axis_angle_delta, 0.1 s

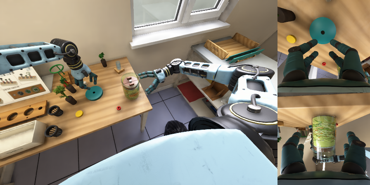R 456 -202 84, 5 93 -37, -100 5 0, 112, tips 19 -66 131, 19 66 131, -19 66 131, -19 -66 131. L 547 114 118, -2 -1 -100, 56 -83 0, 30, tips 19 23 131, 19 -23 131, -19 -23 131, -19 23 131. Base. Camera 120 -27 557, 50 -20 -84, -37 -93 0

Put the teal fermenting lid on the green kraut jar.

right position: 0.0 0.0 0.0; rotation: 0.05 -0.18 -0.98 0.2; thumb: 0.0 0.0 0.0; index: 0.0 0.0 0.0; middle: 0.0 -0.1 0.0; ring: 0.0 0.0 0.0
left position: 0.6 1.6 -2.9; rotation: 0.19 -0.25 0.95 2.8; gripper: 3.0; thumb: 0.0 0.0 0.0; index: 0.0 0.0 0.0; middle: 0.0 0.0 0.0; ring: 0.0 0.0 0.0
base: 0.0 0.0 0.0
